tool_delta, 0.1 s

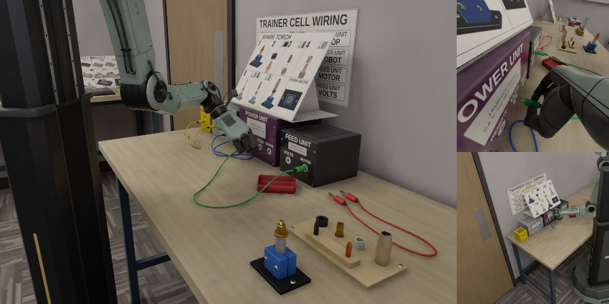R 75 391 1164, 39 89 23, 44 4 -90, 2, tips 23 41 129, 24 70 131, 8 54 76, -13 52 67. Base. Camera 430, 0 32 95, 100 1 0

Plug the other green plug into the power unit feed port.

R506500503500500500498t501509496i501493497m500500500r500499501 B500500500
